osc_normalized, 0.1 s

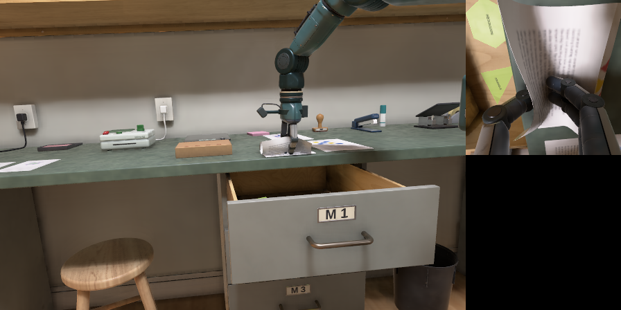R 533 316 200, 4 3 -100, 100 -1 4, 4, tips 0 -8 121, 10 9 123, -10 11 123. Camera -228 532 336, 98 -8 -18, -9 -99 -5

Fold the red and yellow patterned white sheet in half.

[0.000, 0.000, 0.000, 0.000, 0.000, 0.000, 0.75, 0.000, 0.000, 0.000, 0.000, 0.082, 0.006, 0.000, 0.078, 0.002]
